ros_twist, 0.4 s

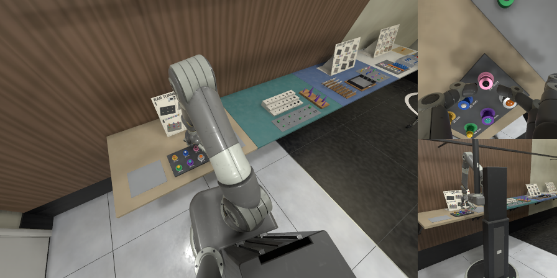R 524 80 48, -2 -2 -100, -63 -78 3, 36, tips 0 -31 158, 30 123 158, 0 28 160, -30 125 157. Base. Camera 9 137 871, 55 -16 -82, -28 -96 0

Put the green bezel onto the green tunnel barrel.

twist: {linear: {x: 0.070, y: -0.078, z: 0.050}, angular: {x: 0.00, y: -0.01, z: 0.04}}
gripper: {position: 0.036}
thumb: {thumb_x: 0.000, thumb_y: 0.000, thumb_z: 0.000}
index: {index_x: 0.000, index_y: 0.000, index_z: 0.000}
middle: {middle_x: 0.000, middle_y: 0.000, middle_z: 0.000}
ring: {ring_x: 0.000, ring_y: 0.000, ring_z: 0.000}
cmd_vel: {linear: {x: 0.000, y: 0.000}, angular: {z: 0.000}}
